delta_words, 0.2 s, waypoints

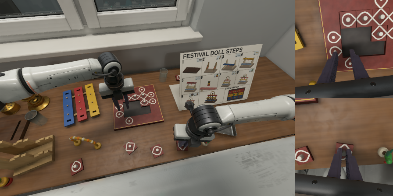R 160 559 145, 0 100 0, 100 0 -4, 11. L -120 506 309, 0 100 1, 97 0 26, 32. Base. Head -11 54. Camera 584, 0 81 58, 100 0 0

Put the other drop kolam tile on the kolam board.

R right 0 tipaway 0 close 4 L down 2 near 46 ccw 2 B500500500
